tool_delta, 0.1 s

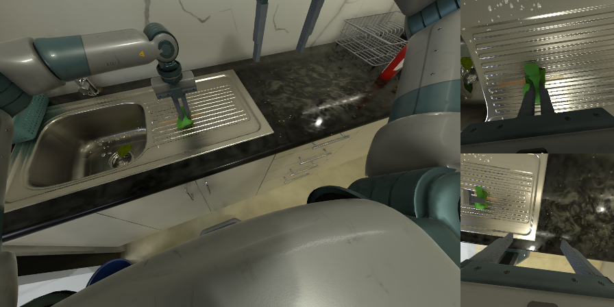R 137 215 470, 0 100 0, 94 0 34, 128. L -179 445 447, -1 100 0, 94 1 35, 12. Camera 461, 0 85 53, 100 0 0

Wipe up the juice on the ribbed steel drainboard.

R500500500 L499528503499500500494
